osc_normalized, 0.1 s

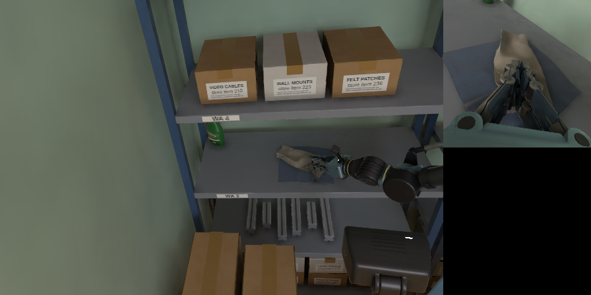R 153 709 32, 0 92 -40, 100 0 0, 3. Camera -683 70 958, 43 66 -62, 77 -62 -12

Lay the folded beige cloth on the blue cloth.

[-0.003, -0.005, 0.015, 0.005, -0.001, 0.001, 0.91]
